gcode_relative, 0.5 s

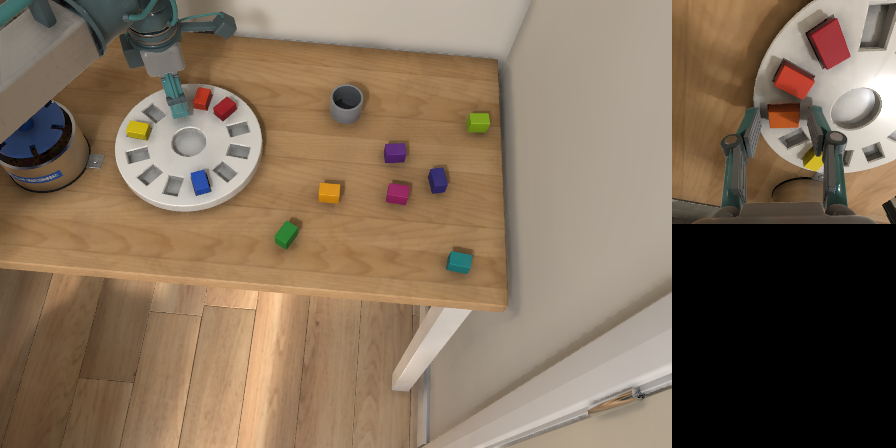R 746 -388 38, 0 0 -100, -92 -39 0, 48. Base. Camera 185 -641 801, 43 -1 -90, 7 -100 4

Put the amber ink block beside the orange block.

G91 G1 X-13.4 Y-23.9 Z27.5 A0.0 B0.0 C7.7 S48.1
